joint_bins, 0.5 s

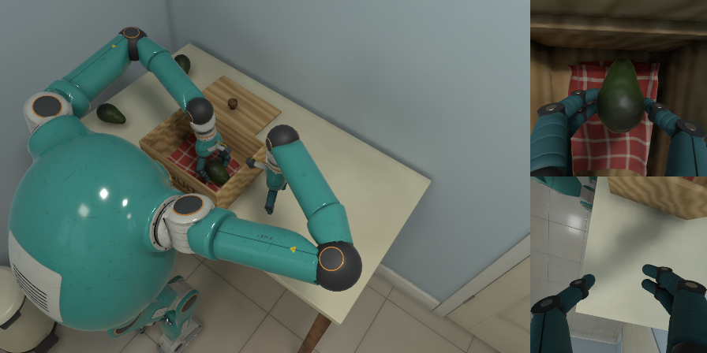R joints 99 107 -60 141 113 -88 40, 313 -295 192, 1 0 -100, 94 33 1, 65, tips 0 -42 145, 12 41 146, -12 41 146. L joints 109 37 -81 118 -94 73 -75, 345 -54 71, 0 -18 -98, -100 1 0, 57, tips 0 41 145, 12 -33 146, -12 -34 147. Torso joints 423. Base. Camera -207 -582 1135, 48 30 -82, 60 -80 6

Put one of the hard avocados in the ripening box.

126 127 126 128 126 129 128 133 128 128 128 128 128 128 128 128 128 121 124 119 125 118 121 129 85 128 128 128 128 128 128 128 128 128 130 128 128 128
